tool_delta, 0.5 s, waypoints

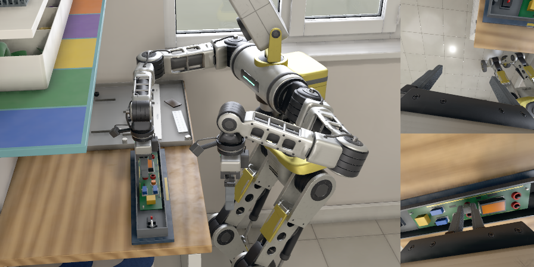R -176 1022 1519, 0 100 0, -11 0 99, 17. L 69 876 1213, 0 100 0, 4 0 100, 110. Base. Camera 1075, 0 51 86, 100 1 0

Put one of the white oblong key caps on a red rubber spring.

R500500500500500500499 L500500500 B500500500
